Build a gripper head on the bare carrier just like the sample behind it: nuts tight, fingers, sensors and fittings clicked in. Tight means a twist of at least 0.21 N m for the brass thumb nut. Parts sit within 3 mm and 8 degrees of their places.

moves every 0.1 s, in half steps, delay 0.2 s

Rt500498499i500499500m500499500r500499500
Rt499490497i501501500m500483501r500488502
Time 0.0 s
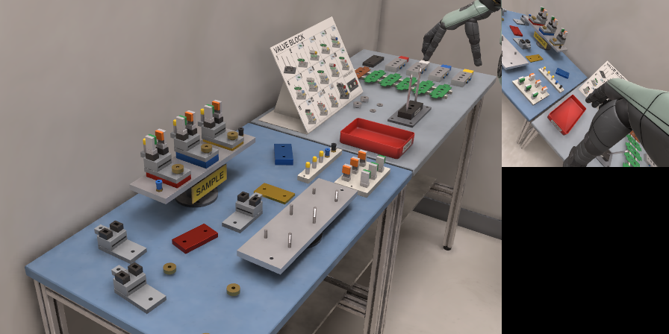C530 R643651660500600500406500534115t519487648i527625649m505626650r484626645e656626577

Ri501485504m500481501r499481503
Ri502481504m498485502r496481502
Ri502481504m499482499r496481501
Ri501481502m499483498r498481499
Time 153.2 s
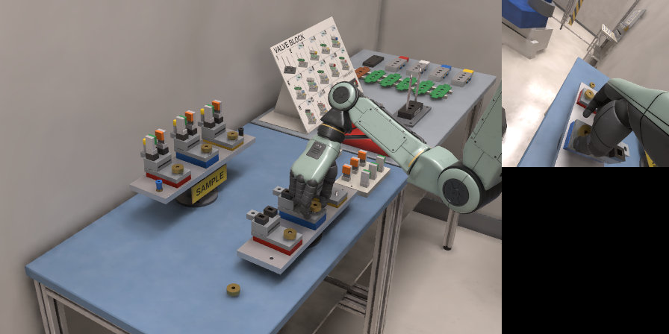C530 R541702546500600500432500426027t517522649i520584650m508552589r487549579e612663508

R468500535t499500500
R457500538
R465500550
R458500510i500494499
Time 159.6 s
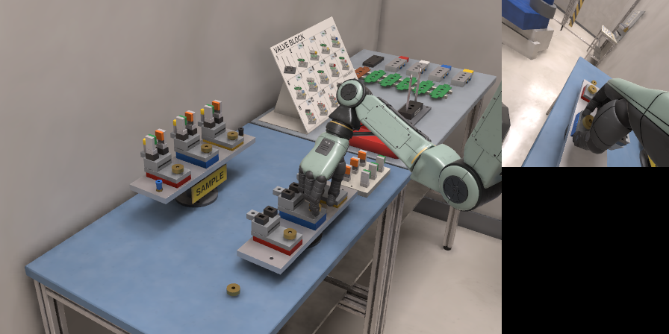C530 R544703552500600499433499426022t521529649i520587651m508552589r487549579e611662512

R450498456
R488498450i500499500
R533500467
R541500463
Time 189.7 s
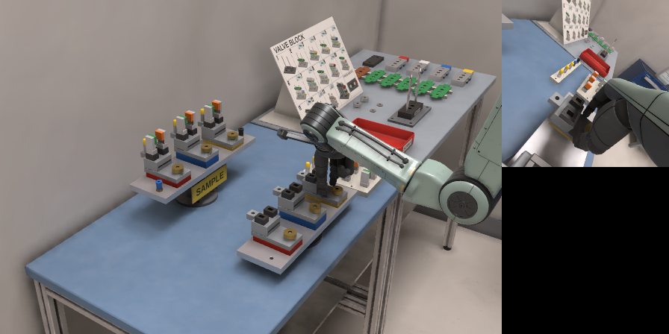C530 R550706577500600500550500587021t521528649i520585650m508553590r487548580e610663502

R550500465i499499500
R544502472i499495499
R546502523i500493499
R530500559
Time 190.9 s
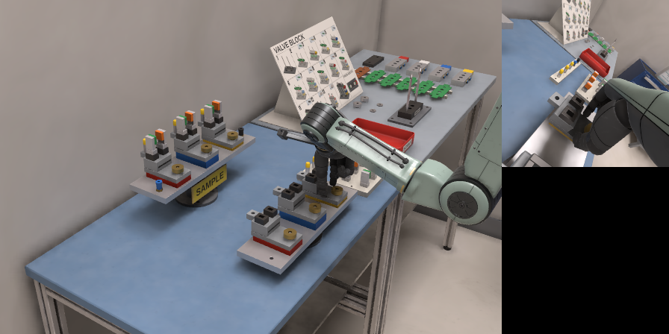C530 R550706577500600500550500587021t521528649i520585650m508553590r487548580e610663501

R550500465t498499500i499499500
R544502472i499495500
R546502523i500493500
R530500559i500497500
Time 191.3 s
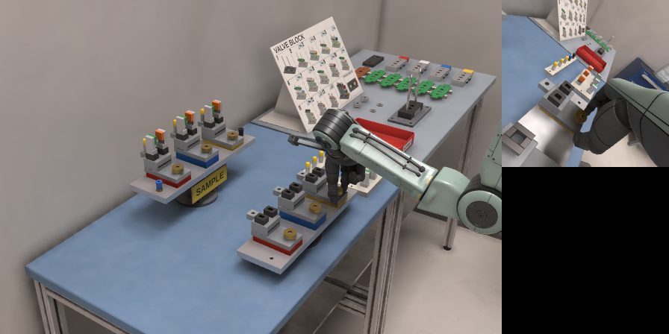C530 R558706570500600500549500587023t520528649i520588650m508553590r487548580e617665496

R486500543i500499500
R456500523i500501500
R451498532
R456498528t508504500
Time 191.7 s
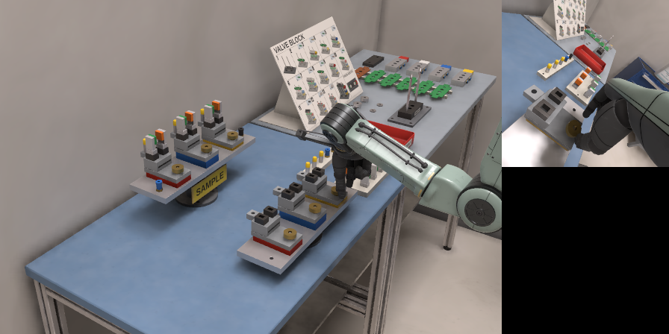C530 R561706578500600499549501587023t514526648i520583650m508553590r487548580e617665497

R451500480t509510500
R457502443
R478500457t500501500
hold
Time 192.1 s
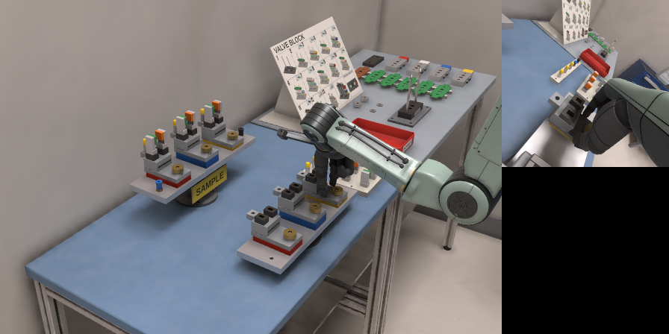C530 R550706577500600500550500587021t521528649i520584650m508553590r487548580e610663502

R501500497t498499500
hold
hold
R528498501
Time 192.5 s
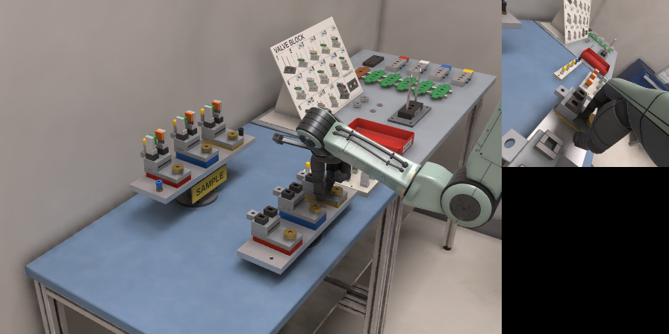C530 R549706573500600500550500587021t520528649i520584650m508553590r487548580e609663500

R552498496
R552500475
R545502461
R545500504i499494499
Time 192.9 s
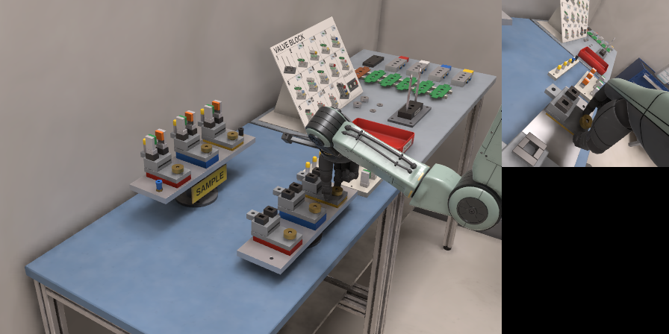C530 R555706573500600500549500587023t520528649i520588651m508553590r487548580e613664498

R540500556
R500502552i500499500
R459502526
R449498527
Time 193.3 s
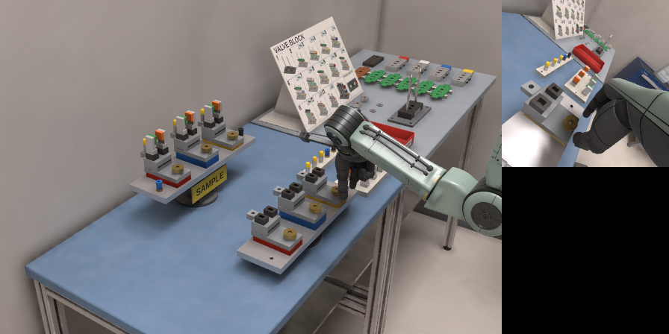C530 R564706576500600500550500587021t520528649i520584650m508553590r487548580e619665495

R455498535t507502500
R452498498t510508500
R456500451t507509499
R497500452t501503500
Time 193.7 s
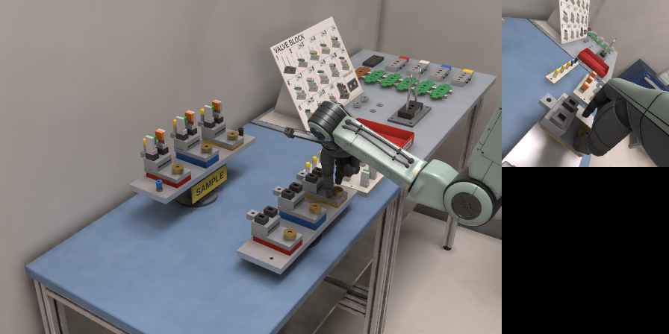C530 R554706581500600500550500587025t518524649i520584650m508553590r487548580e611664501

R539498475t499500500
R551498471t498499500
R551502460t498499500
R547500505i499493499
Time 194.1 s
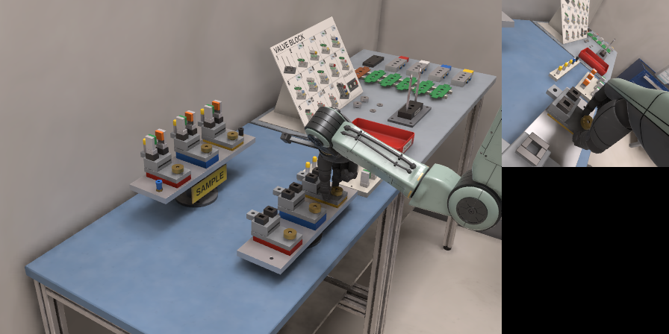C530 R554705573500600501549499587023t521529649i521589651m508553590r487548580e613664498

R540500556
R500502552i500499500
R459502526
R451500528
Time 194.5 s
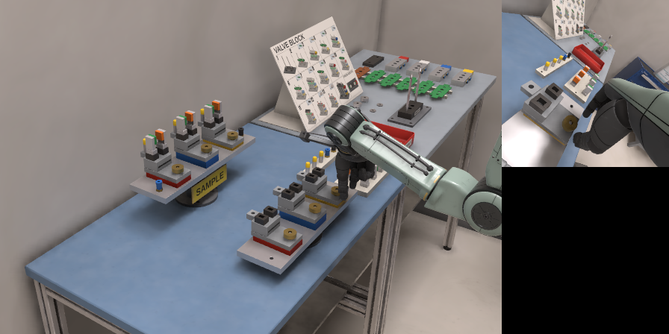C530 R564706576500600500550500587021t519528649i520584650m508553590r487548580e619665495

R456496536t507503500
R453496497t510508500
R458500450t507510499
R497500452t501502500
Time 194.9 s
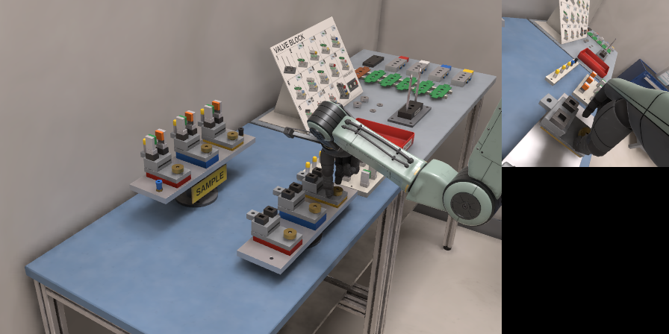C530 R554705581500600500550500587025t518524649i520584650m508553590r487548580e611663501

R539498475t498500500
R551500471
R548504462t498499500i498497499
R544500506i499493499
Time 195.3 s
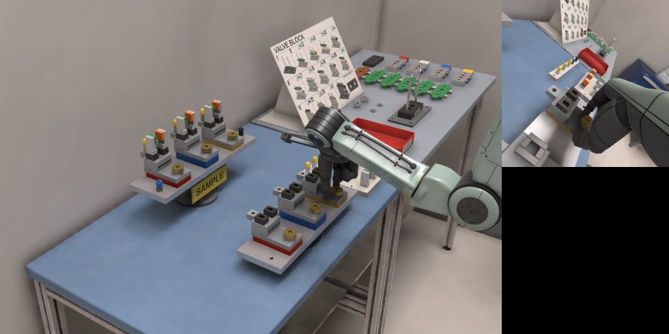C530 R555705573500600501549499587023t521529649i520589651m508553590r487548580e613664498

R540500556i500497499
R502502551i500499500
R461502525
R451500528i500501500
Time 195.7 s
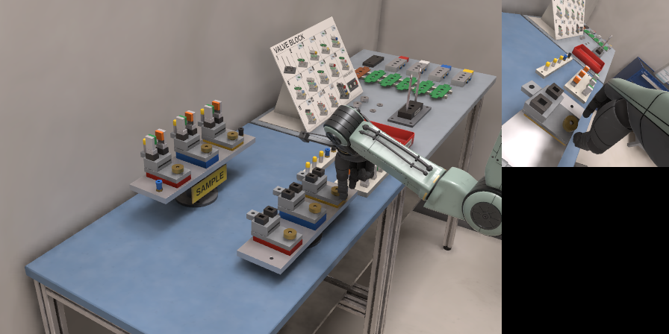C530 R564706576500600500550500587021t519528649i520584650m508553590r487548580e619665496

R456496536t507503500
R453496497t509508500
R458500450t506510499
R497500452t501502500
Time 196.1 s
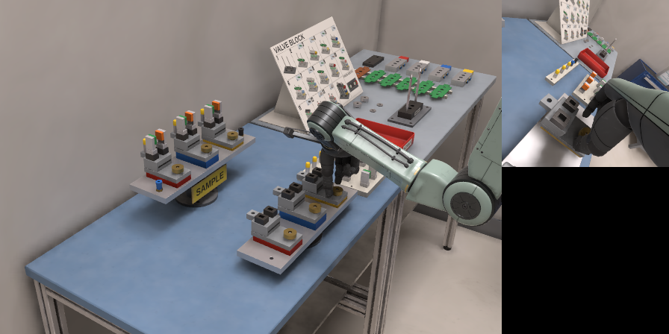C530 R554705581500600500550500587025t519525649i520584650m508553590r487548580e611663501

R540498481t499500500
R542500503t498498500
R526504511498496501500t498499500
R506500512500476500500
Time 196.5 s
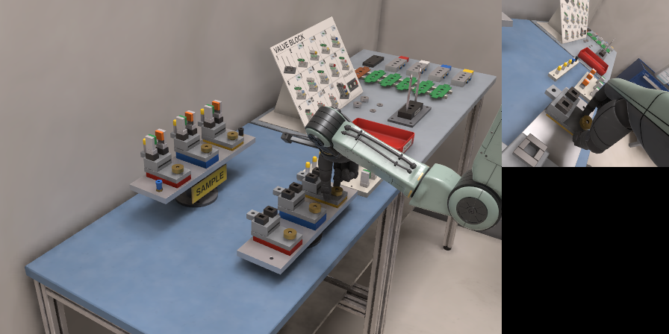C530 R555706574500600500549500587022t521529649i520587650m508553590r487548580e613664499

R500500504499454498500
R500500500500444500500
R502500499501444502500
R503498501501444502500
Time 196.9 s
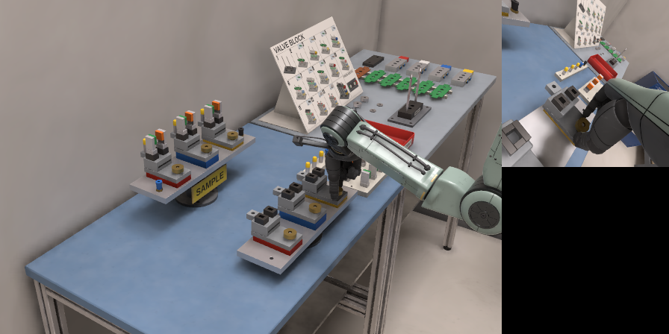C530 R556706576501600499527501596022t519528649i520585650m508553590r487548580e619665496

R501498502501446502500
R500500500503466501500
hold
hold
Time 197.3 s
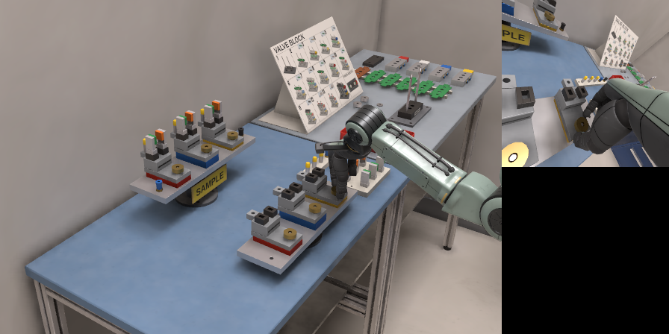C530 R557706576500600500488500599022t519528649i520585650m508553590r487548580e627666490

hold
Rt500502500i500498500
Rt500506500i500495500
Rt500509500i501492500
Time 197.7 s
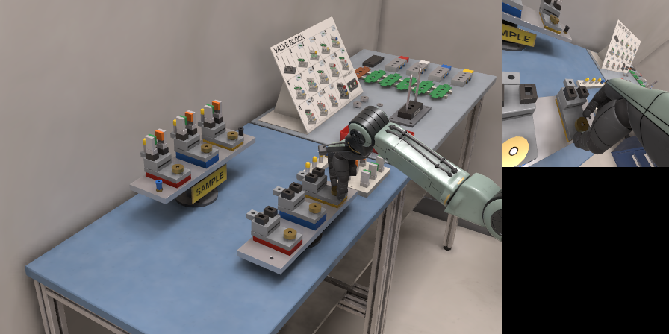C530 R557706575500600501486499599022t519528649i520585650m508553590r487548580e628666489

Rt500511500i501490500
Rt500499500i500495500
Rt500501499i500499499
Rt502517495i503484495m500500498r500500498
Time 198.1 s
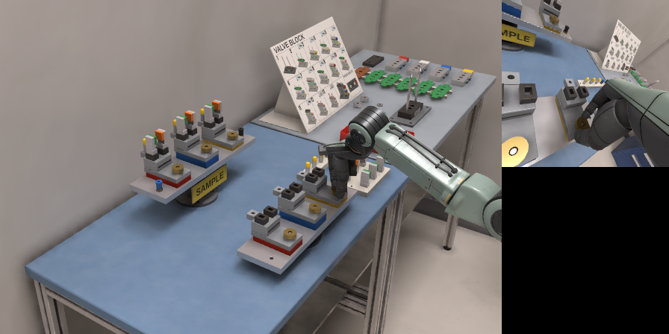C530 R557706575500600501486499599012t519534650i521578651m508553590r487548580e628666489

Rt504534488i506469488m500499496r500500496
Rt505544481i507460481
Rm500500496r500500496
Rt506542481i503461481m500500496r500500497
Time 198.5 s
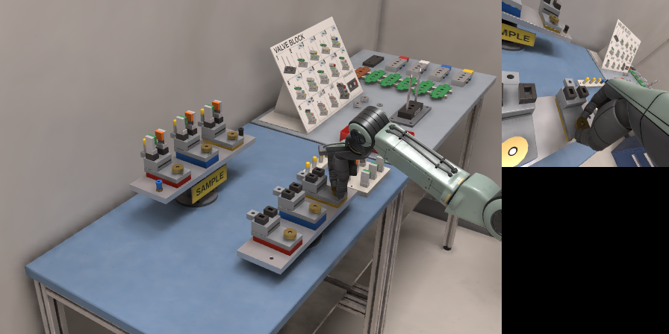C530 R557706575500600501486500599009t519536649i525576650m508552587r487549577e628666489

Rm500500496r500500497
Rt508542481m500500496r500500497
R503500501500502500500m500500496r500501497
R503500501500514500500
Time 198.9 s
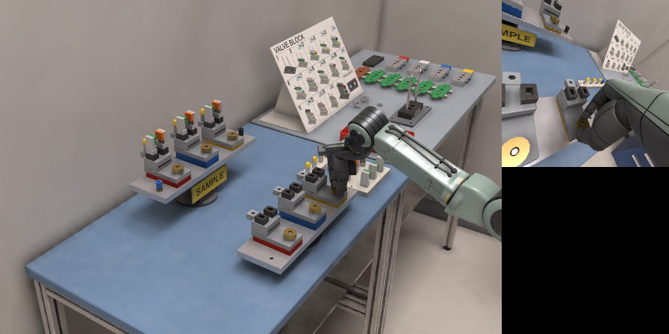C530 R556706575500600501486499599009t517536648i521576650m508552582r487549573e628666489

R503500501500526500500m500500496r500501497
R503500501500530500500
R504500503499532498500t511541482i507462482m500501498r500501498
R505500502499534498500
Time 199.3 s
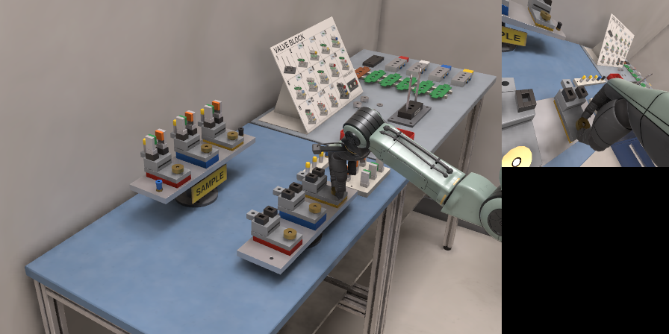C530 R556706575499600501498499600009t515536648i521576650m508552578r487550570e627666490

R504498500500534500500t513540483i507463483m500502499r499502499
R504500500500534500500
R504500500499534498500t514539483i505464483
R504498500499534498500
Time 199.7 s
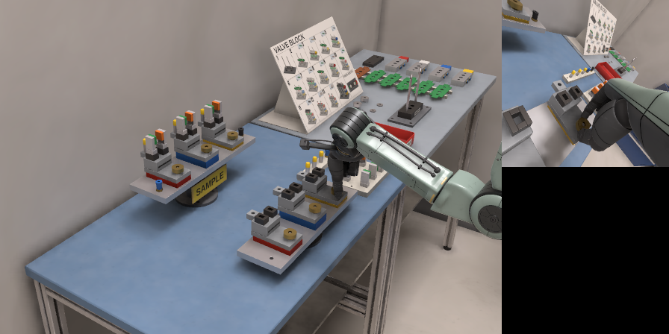C530 R556706575499600501521499598009t514536648i522576650m508554576r486551568e622666493

R504500500499534498500t515539483i506465484
R504500500499534498500
R504498500499534498500
R504500500500534500500t517539483
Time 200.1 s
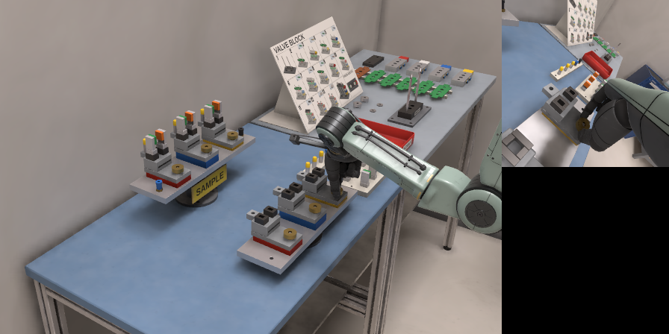C530 R556706575500600501544500590009t513537648i523575650m508554576r486552568e617665497

R504500500500536500500
R505498497497536499500t520540483
R504498498497532499500
R504500498499522498500
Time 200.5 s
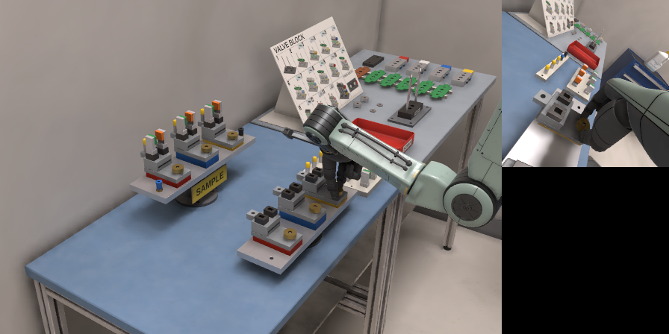C530 R556706576499600501564500577009t512536648i523575650m508554576r486552568e611664500

Rt522540482
R505498497
Rt523540483i504466485
R502500499500500500500t524540482
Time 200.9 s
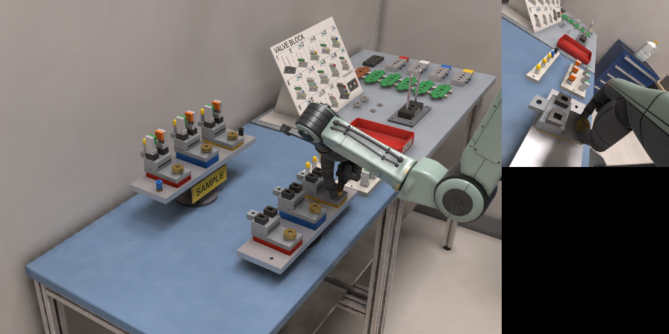C530 R556706576500600501572500570009t511536648i523575650m508554576r486552568e607663503

hold
Rt525540482
R500500500
R500500500500500500500
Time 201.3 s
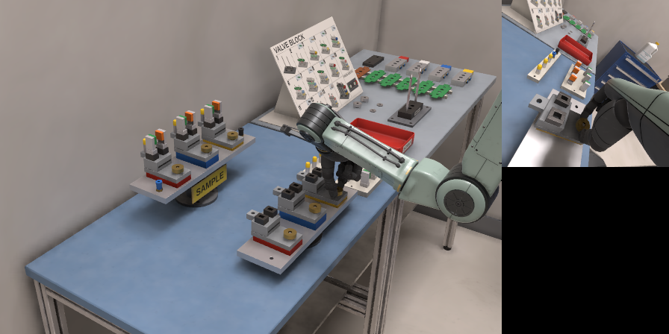C530 R556706576500600501570500571010t512536648i524575650m508554576r486552568e608663502

hold
hold
hold
Rt521539484
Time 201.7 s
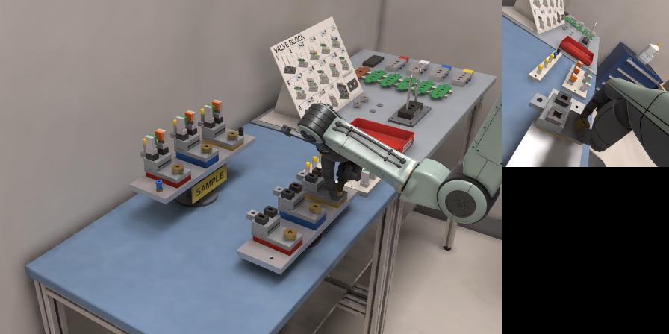C530 R556706576500600501569499572010t513536648i524575650m508554576r486552568e608663502

R502500499497496499500t512519495i501484495
R504500498497482499500t501500500i500500501
R504500498500472500500t500499500i500501500
R504500498500472500500
R502498499500480500500t500500499i500500499
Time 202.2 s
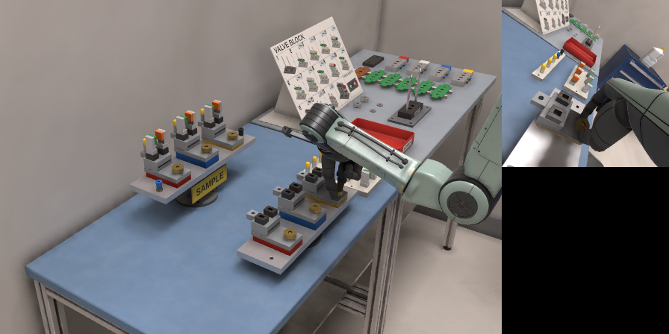C530 R556706575500600500564500577011t514535648i524576650m508554576r486552568e610663501

R500494500500488500500t500499500i500501500
R500480500t500495500i499505500m500500501r500499501
R500466504501496502500t503491500i497509500m500499506r500498505
R501470524500486500500t505494501m500498509r500499506
